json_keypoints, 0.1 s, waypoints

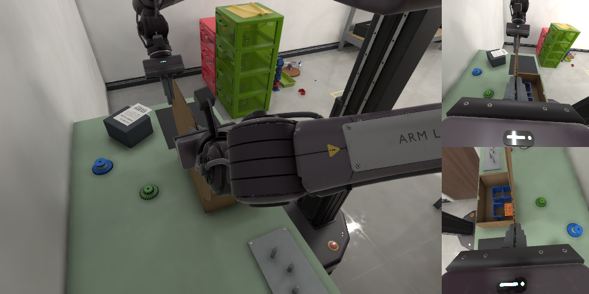R 508 -167 992, 1 62 -79, 100 -1 0, 2. L 511 88 1070, -1 -91 -42, -100 1 0, 2. Base. Camera 612 465 1396, -28 -67 -69, -93 38 0
{"right": {"points": [507.1, -241.6, 1086.5, 497.0, -167.3, 992.1, 518.9, -167.6, 992.1]}, "left": {"points": [512.6, 197.1, 1120.4, 500.1, 88.6, 1069.6, 522.4, 88.4, 1069.5]}, "base": [0.0, 0.0, 0.000]}

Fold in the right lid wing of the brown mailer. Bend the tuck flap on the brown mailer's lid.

{"right": {"points": [496.5, -241.5, 1086.5, 491.8, -167.2, 991.9, 511.8, -167.4, 992.8]}, "left": {"points": [470.2, 198.3, 1113.9, 479.0, 89.7, 1062.6, 497.5, 89.5, 1070.2]}, "base": [0.0, 0.8, 0.000]}
